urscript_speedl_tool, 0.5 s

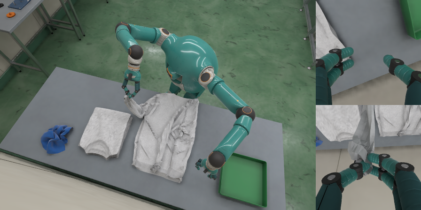R -147 835 510, -19 81 -55, 95 2 -30, 0, tips 0 -5 143, 12 6 146, -12 5 145. L 272 1057 140, -1 100 -8, 69 -6 -72, 49, tips 0 34 146, 12 -32 146, -12 -33 147. Base. Camera 1218, 1 88 47, 100 -1 0

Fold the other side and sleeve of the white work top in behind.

speedl(in_tool([-0.020, -0.146, 0.090, 0.11, -0.01, 0.19]), a=5) # right
rq_move(255) # right
set_thumb([0.000, 0.000, 0.000]) # right
set_index([0.000, 0.000, 0.000]) # right
set_middle([0.000, 0.000, 0.000]) # right
speedl(in_tool([0.000, 0.000, 0.000, 0.00, 0.00, 0.00]), a=5) # left
rq_move(155) # left
set_thumb([0.000, 0.000, 0.000]) # left
set_index([0.000, 0.000, 0.000]) # left
set_middle([0.000, 0.000, 0.000]) # left
set_base([0.000, 0.000, 0.000])
